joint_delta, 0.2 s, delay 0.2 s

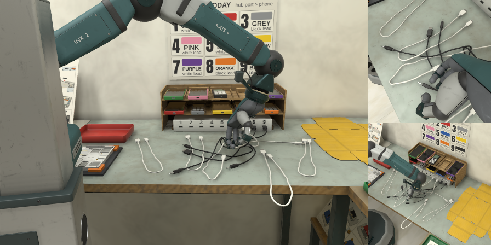R joints 85 51 72 78 -90, 72 -509 877, -63 23 -74, 78 29 -56, 15, tips 17 26 106, 17 68 108, 6 44 74. Torso joints 585. Base. Camera -654 -263 1178, 95 -14 -29, -15 -99 -3

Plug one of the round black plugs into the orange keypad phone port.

R489561411602359499t500500500i500500500m500500500 B500500500
